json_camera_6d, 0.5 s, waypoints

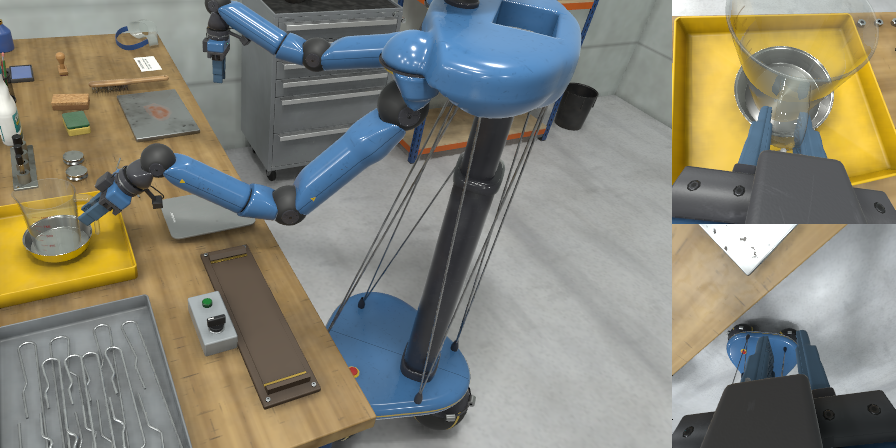R -364 -460 1812, -10 81 58, 6 -58 81, 26. L -571 -23 1336, -81 52 28, -14 -62 77, 26. Camera 1879, 11 -78 -62
{"right": {"position": [-0.364, -0.460, 1.812], "rotation": [-0.993, -0.116, -0.007, 0.062, -0.578, 0.814], "gripper": 0.026}, "left": {"position": [-0.571, -0.023, 1.336], "rotation": [-0.573, -0.585, -0.574, -0.138, -0.622, 0.771], "gripper": 0.026}}

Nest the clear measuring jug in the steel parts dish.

{"right": {"position": [-0.364, -0.460, 1.812], "rotation": [-0.993, -0.116, -0.007, 0.062, -0.577, 0.814], "gripper": 0.026}, "left": {"position": [-0.571, -0.021, 1.338], "rotation": [-0.570, -0.587, -0.575, -0.138, -0.622, 0.771], "gripper": 0.000}}
